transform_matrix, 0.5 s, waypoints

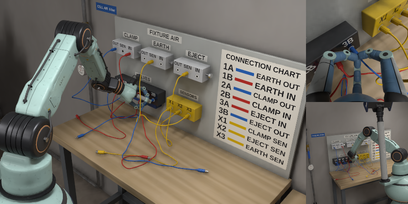R 642 151 132, 72 -44 -53, -69 -49 -54, 1, tips 0 -6 130, 10 5 133, -7 5 133. Base. Camera -397 -860 880, 64 61 -46, 69 -72 0
matrix: 0.022 -0.689 0.724 0.642 -0.756 -0.485 -0.439 0.151 0.654 -0.538 -0.532 0.132; gripper: 0.001; thumb: 0.000 -0.006 0.130; index: 0.010 0.005 0.133; middle: -0.007 0.005 0.133
base: 0.000 0.000 0.000

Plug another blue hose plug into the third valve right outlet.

matrix: 0.025 -0.683 0.730 0.637 -0.757 -0.490 -0.432 0.151 0.653 -0.542 -0.529 0.133; gripper: 0.007; thumb: 0.000 -0.016 0.132; index: 0.013 0.007 0.132; middle: -0.013 0.007 0.132
base: -0.001 0.000 0.000
